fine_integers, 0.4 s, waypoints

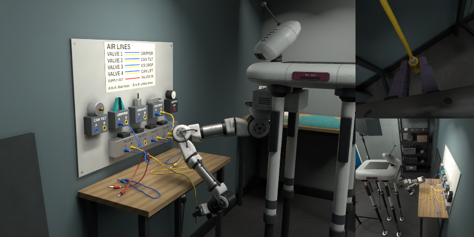R 461 185 714, 77 -22 -60, -35 -93 -10, 17. Base. Camera -270 1587 1491, 50 -84 -19, -86 -51 0
46115,18535,71396,26950,-5531,13698,1683,0,0,0

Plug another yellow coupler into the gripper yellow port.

45790,18693,72101,26954,-5509,13705,0,3,0,0
